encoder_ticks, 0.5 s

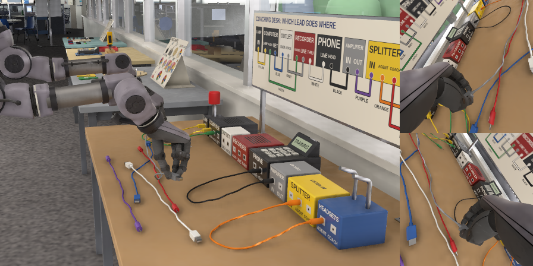R joints 12 -2 83 10 -60 -36, 550 -231 885, 7 -14 -99, 86 51 -1, 10, tips 14 35 124, 22 60 125, 5 60 126, -12 42 56, -28 39 51. L joints 21 -2 73 15 -60 -44, 592 213 887, 8 12 -99, -80 60 1, 10, tips 15 -36 124, 22 -60 126, 5 -61 125, -12 -43 55, -28 -40 51. Torso joints 603. Base. Camera 276 -1351 1291, 28 92 -26, 96 -29 0
2185,2024,2995,2167,1367,1637,10,14,35,124,22,60,125,5,60,126,-12,42,56,-28,39,51,2283,2021,2873,2220,1368,1551,10,15,-36,124,22,-60,126,5,-61,125,-12,-43,55,-28,-40,51,603,0,0,2048

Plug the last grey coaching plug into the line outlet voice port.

2186,2045,3032,2307,1267,1421,0,19,68,108,21,43,118,5,42,117,-11,41,57,-27,39,51,2290,2045,2897,2359,1251,1296,0,19,-67,109,21,-42,119,5,-46,118,-12,-42,56,-27,-40,51,603,0,0,2048
